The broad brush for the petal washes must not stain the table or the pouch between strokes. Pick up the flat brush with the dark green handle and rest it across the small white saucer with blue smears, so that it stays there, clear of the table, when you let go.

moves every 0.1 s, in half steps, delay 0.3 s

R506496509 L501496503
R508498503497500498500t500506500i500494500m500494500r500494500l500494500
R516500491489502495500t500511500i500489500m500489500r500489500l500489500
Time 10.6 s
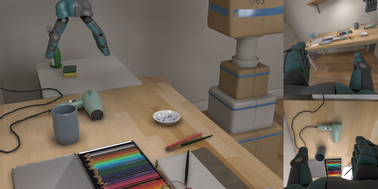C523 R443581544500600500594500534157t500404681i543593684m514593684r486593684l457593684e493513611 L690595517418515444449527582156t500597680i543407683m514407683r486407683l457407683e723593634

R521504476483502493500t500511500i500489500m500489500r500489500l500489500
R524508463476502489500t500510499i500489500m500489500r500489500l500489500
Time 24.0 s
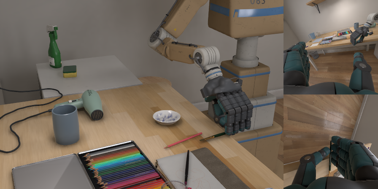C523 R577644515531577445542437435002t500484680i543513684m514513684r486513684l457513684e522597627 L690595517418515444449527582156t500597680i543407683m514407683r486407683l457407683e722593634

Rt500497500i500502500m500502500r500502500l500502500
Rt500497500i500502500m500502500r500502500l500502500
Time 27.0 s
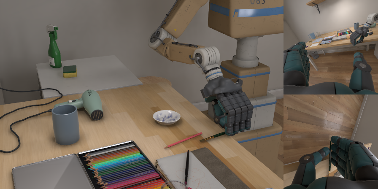C523 R578645515531578445542437435004t500482680i543511684m514511684r486511684l457511684e522597627 L690595517418515444449527582156t500597680i543407683m514407683r486407683l457407683e722593634

hold
Rt500506498r500497499
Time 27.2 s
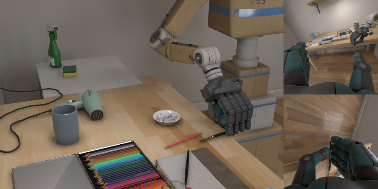C523 R578645515531578445542437435003t500483680i543512683m514512683r486512683l457512683e522597627 L690595517418515444449527582156t500597680i543407683m514407683r486407683l457407683e722593634

R499488504m500497499
R498472503l500497499
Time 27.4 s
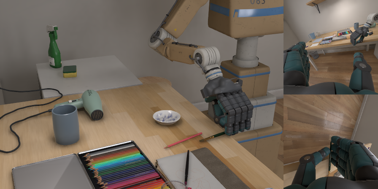C523 R578645515531578445542437435001t500484679i543512683m514512683r486512683l457512683e522597627 L690595517418515444449527582156t500597680i543407683m514407683r486407683l457407683e722593634

R494456506500504500500
R488444507500510500500
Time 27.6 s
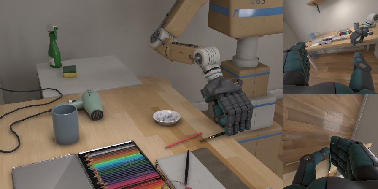C523 R577644515531578445542437435001t500485679i543512683m514512683r486512683l457512683e522597627 L690595517418515444449527582156t500597680i543407683m514407683r486407683l457407683e722593634

R479442510503518499500
R469448513504528501500
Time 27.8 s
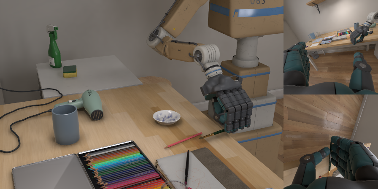C523 R577641515530577444542437435001t500485679i543511683m514511683r486511683l457511683e520596626 L690595517418515444449527582156t500597680i543407683m514407683r486407683l457407683e722593634

R464460514506534502500
R461470515507536500500
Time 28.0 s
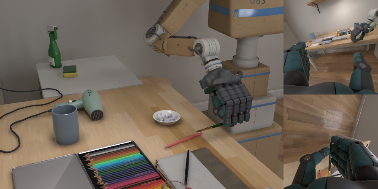C523 R575635516528578443539437433001t500484679i543511683m514511683r486511683l457511683e517593625 L690595517418515444449527582156t500597680i543407683m514407683r486407683l457407683e722593634

R458478515506538499500
R454482518506538499500
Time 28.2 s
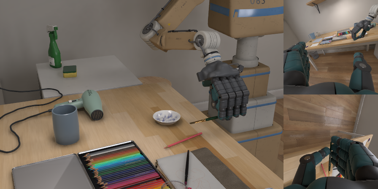C523 R570629518519579442528439426001t500484679i543511683m514511683r486511683l457511683e512588624 L690595517418515444449527582156t500597680i543407683m514407683r486407683l457407683e722593634

R451488520507538500500
R449492519506536502500
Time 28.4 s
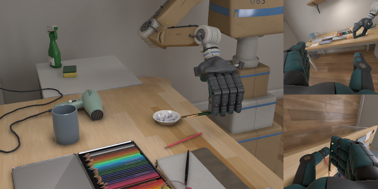C523 R567628519513580442520440422001t500484679i543511683m514511683r486511683l457511683e511587624 L690595517418515444449527582156t500597680i543407683m514407683r486407683l457407683e722593634

R443496520506536502500
R441500520506536502500
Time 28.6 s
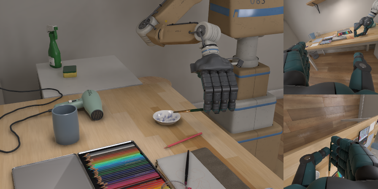C523 R562626520505581442508442419001t500484679i543511683m514511683r486511683l457511683e509584624 L690595517418515444449527582156t500597680i543407683m514407683r486407683l457407683e722593634

R441508520507532500500
R443516520504528501500
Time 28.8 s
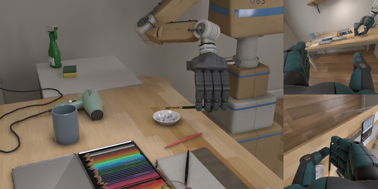C523 R554626523495583445494445417001t500484679i543511683m514511683r486511683l457511683e506581624 L690595517418515444449527582156t500597680i543407683m514407683r486407683l457407683e722593634

R450522517504522501500
R463528516502514501500
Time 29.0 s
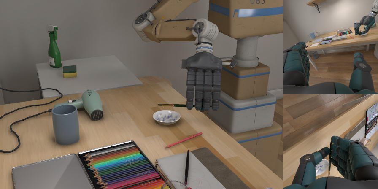C523 R549627524490584447486446417001t500484679i543511683m514511683r486511683l457511683e505580624 L690595517418515444449527582156t500597680i543407683m514407683r486407683l457407683e722593634

R476526510502508501500
R488520507
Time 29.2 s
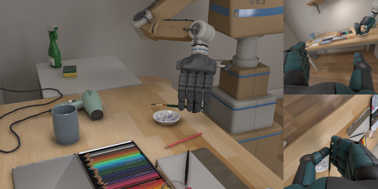C523 R543629526485585450478447418001t500484679i543511683m514511683r486511683l457511683e503577625 L690595517418515444449527582156t500597680i543407683m514407683r486407683l457407683e722593634

R498510503
hold
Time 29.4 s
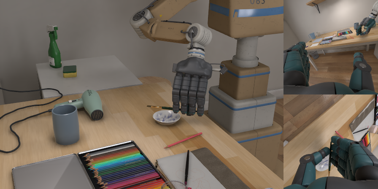C523 R539633528483586451474448419001t500484679i543511683m514511683r486511683l457511683e502578628 L690595517418515444449527582156t500597680i543407683m514407683r486407683l457407683e722593634

hold
hold
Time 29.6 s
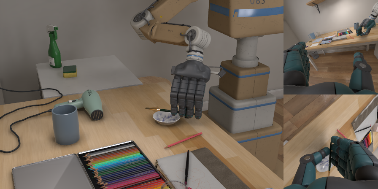C523 R538635528482586452473449418001t500484679i543511683m514511683r486511683l457511683e503578628 L690595517418515444449527582156t500597680i543407683m514407683r486407683l457407683e722593634

hold
hold
hold
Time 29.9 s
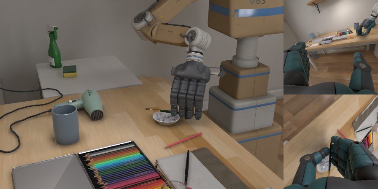C523 R538635528482586452474449418001t500484679i543511683m514511683r486511683l457511683e503579629 L690595517418515444449527582156t500597680i543407683m514407683r486407683l457407683e722593634

R502494501
hold
Rt500505499i500497499l500496499
R501496503
hold
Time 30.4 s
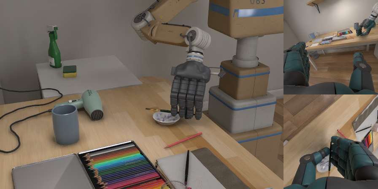C523 R538635528482586452474449418001t500484679i543511683m514511683r486511683l457511683e503579628 L690595517418515444449527582156t500597680i543407683m514407683r486407683l457407683e722593634

R501500503
R501504503
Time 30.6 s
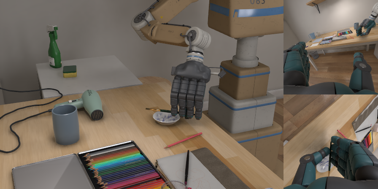C523 R538635528482586452474449418001t500484680i543511683m514511683r486511683l457511683e503579628 L690595517418515444449527582156t500597680i543407683m514407683r486407683l457407683e722593634

R501506503
R501506503
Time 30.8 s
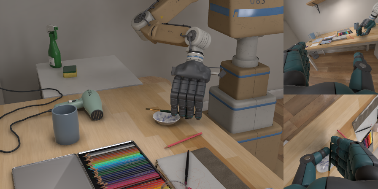C523 R538635528482586452474449418001t500484680i543511683m514511683r486511683l457511683e504580629 L690595517418515444449527582156t500597680i543407683m514407683r486407683l457407683e722593634

R501506503
R501506503
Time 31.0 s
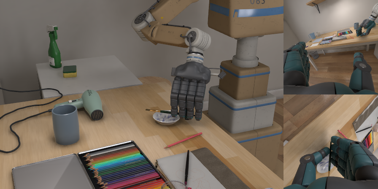C523 R538636528482586452474449418001t500484680i543511683m514511683r486511683l457511683e504580629 L690595517418515444449527582156t500597680i543407683m514407683r486407683l457407683e722593634

R501504503
R501504503
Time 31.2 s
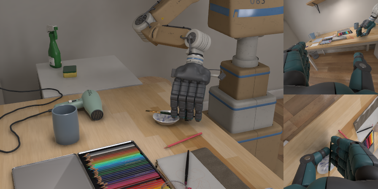C523 R538637528482586452474449418001t500484680i543511683m514511683r486511683l457511683e505581629 L690595517418515444449527582156t500597680i543407683m514407683r486407683l457407683e722593634

R501506503
R501496503
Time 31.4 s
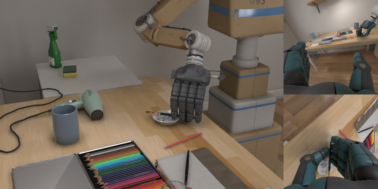C523 R538639528482586452474449418001t500484680i543511683m514511683r486511683l457511683e506582630 L690595517418515444449527582156t500597680i543407683m514407683r486407683l457407683e722593634

hold
hold
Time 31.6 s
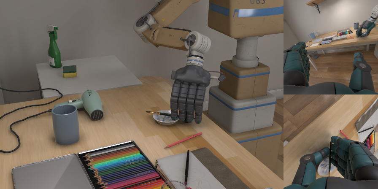C523 R538639528482586452474448418001t500484680i543511683m514511683r486511683l457511683e506583630 L690595517418515444449527582156t500597680i543407683m514407683r486407683l457407683e722593634

hold
hold
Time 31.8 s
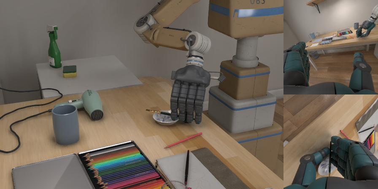C523 R538639528482586452474449418001t500484680i543511683m514511683r486511683l457511683e506583630 L690595517418515444449527582156t500597680i543407683m514407683r486407683l457407683e722593634

hold
Rt500504498i500498499m500499499r500499499l500496498
Rt500502499i500499500m500499500r500499500l500498499
Rt500499500i500501500m500501500r500501500l500501500
Rt500499500
Rt500498500i500502500m500502500r500502500l500502500
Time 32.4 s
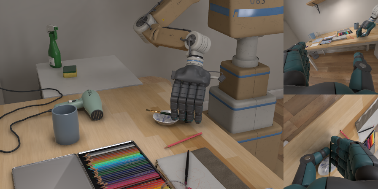C523 R538639528482586452474449418002t500484680i543511683m514511683r486511683l457511683e506583630 L690595517418515444449527582156t500597680i543407683m514407683r486407683l457407683e722593634

Rt500498500i500502500m500502500r500502500l500502500
Rt500496500i500504500m500504500r500504500l500504500
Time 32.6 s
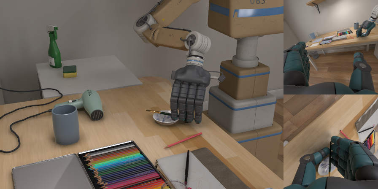C523 R538639528482586452474449418003t500483680i543512683m514512683r486512683l457512683e506583630 L690595517418515444449527582156t500597680i543407683m514407683r486407683l457407683e722593634

Ri500505500m500505500r500505500l500505500
hold
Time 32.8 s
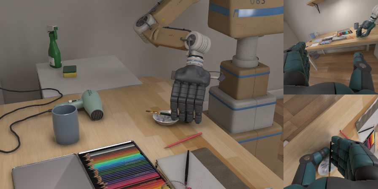C523 R538639528482586452474449418005t500483680i543513683m514513683r486513683l457513683e506583630 L690595517418515444449527582156t500597680i543407683m514407683r486407683l457407683e722593634

Rt500498500
Rt500498500
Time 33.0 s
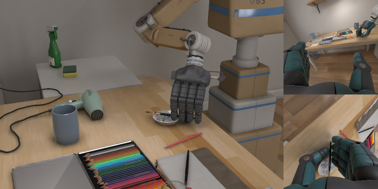C523 R538639528482586452474449418009t500481680i543515683m514515683r486515683l457515683e506583630 L690595517418515444449527582156t500597680i543407683m514407683r486407683l457407683e722593634

R501494503t500495500i500503500m500503500r500503500l500503500
R502492504i500501500m500501500r500501500l500501500
R501484506t500492500i500505500m500505500r500505500l500505500
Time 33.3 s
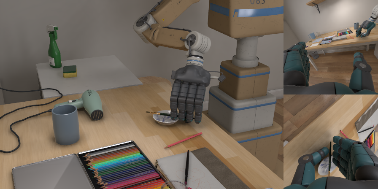C523 R538639528482586452474449418012t500480680i543518683m514518683r486518683l457518683e506583630 L690595517418515444449527582156t500597680i543407683m514407683r486407683l457407683e722593634

R502476508t500498500i500502500m500502500r500502500l500502500
R503464509t500494500i500507500m500507500r500507500l500507500
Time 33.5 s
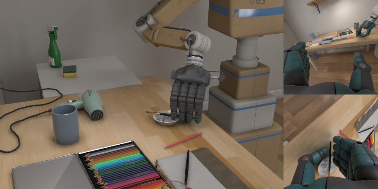C523 R538639528482586452474449418016t500478680i543519683m514519683r486519683l457519683e506583630 L690595517418515444449527582156t500597680i543407683m514407683r486407683l457407683e722593634

R502452511t500499500i500502500m500502500r500502500l500502500
R503438514t500494500i500507500m500507500r500507500l500507500
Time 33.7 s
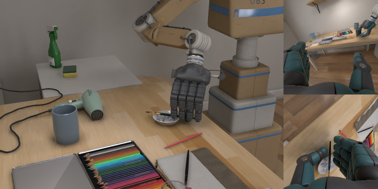C523 R538637528482586451474448419021t500475680i543521683m514521683r486521683l457521683e505582630 L690595517418515444449527582156t500597680i543407683m514407683r486407683l457407683e722593634

R505426518t500498500i500501500m500501500r500501500l500501500
R506426523t500493500i500506500m500506500r500506500l500506500
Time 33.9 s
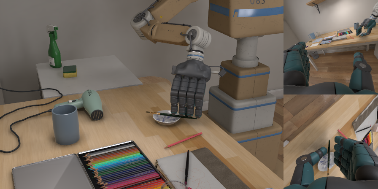C523 R539633529482586451474448419025t500473680i543524683m514524683r486524683l457524683e503579629 L690595517418515444449527582156t500597680i543407683m514407683r486407683l457407683e722593634

R508432527t500498500i500501500m500501500r500501500l500501500
R509446530t500493500i500506500m500506500r500506500l500506500
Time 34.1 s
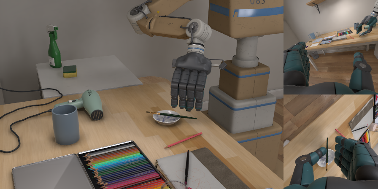C523 R539626531482586451474448419030t500471680i543527683m514527683r486527683l457527683e499572627 L690595517418515444449527582156t500597680i543407683m514407683r486407683l457407683e722593634

R508458532t500499500i500501500m500501500r500501500l500501500
R506470531500500500500t500494500i500506500m500506500r500506500l500506500
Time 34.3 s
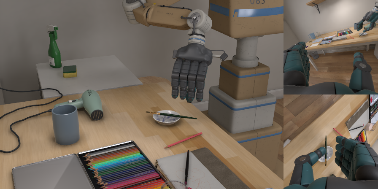C523 R540619533482585451474448419034t500469680i543529684m514529684r486529684l457529684e494560624 L690595517418515444449527582156t500597680i543407683m514407683r486407683l457407683e722593634

R505480525t500492500i500507500m500507500r500507500l500507500
R503488517
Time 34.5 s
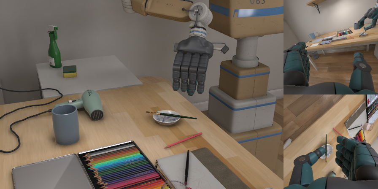C523 R541614536482585451474448419038t500467680i543531684m514531684r486531684l457531684e491549622 L690595517418515444449527582156t500597680i543407683m514407683r486407683l457407683e722593634

Rt500495500
hold
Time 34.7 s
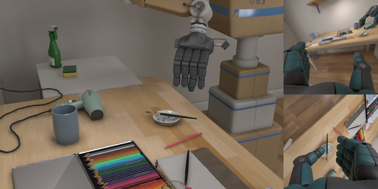C523 R542612539482585451474448419043t500465680i543533684m514533684r486533684l457533684e489539620 L690595517418515444449527582156t500597680i543407683m514407683r486407683l457407683e722593634

R498494503
hold
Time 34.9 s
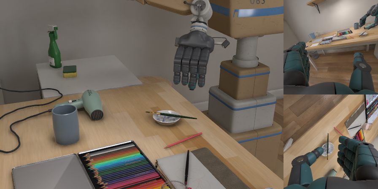C523 R542611540482585451474448419051t500460680i543537684m514537684r486537684l457537684e489536620 L690595517418515444449527582156t500597680i543407683m514407683r486407683l457407683e722593634

hold
hold
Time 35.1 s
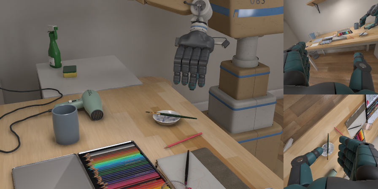C523 R542611540482585451474448419053t500459680i543538684m514538684r486538684l457538684e489535620 L690595517418515444449527582156t500597680i543407683m514407683r486407683l457407683e722593634

hold
hold
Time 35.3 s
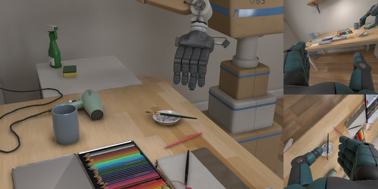C523 R542611540482585451474448419053t500459680i543538684m514538684r486538684l457538684e489535620 L690595517418515444449527582156t500597680i543407683m514407683r486407683l457407683e722593634

hold
hold
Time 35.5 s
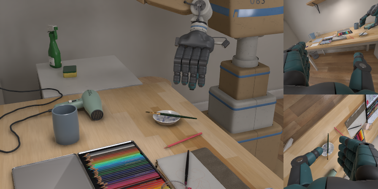C523 R542611540482585451474448419053t500459680i543538684m514538684r486538684l457538684e489535620 L690595517418515444449527582156t500597680i543407683m514407683r486407683l457407683e722593634

hold
hold
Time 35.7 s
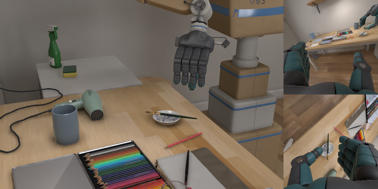C523 R542611540482585451474448419053t500459680i543538684m514538684r486538684l457538684e489535620 L690595517418515444449527582156t500597680i543407683m514407683r486407683l457407683e722593634

hold
hold
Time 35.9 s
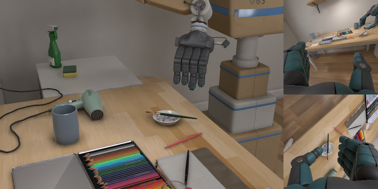C523 R542611540482585451474448419053t500459680i543538684m514538684r486538684l457538684e489535620 L690595517418515444449527582156t500597680i543407683m514407683r486407683l457407683e722593634

done
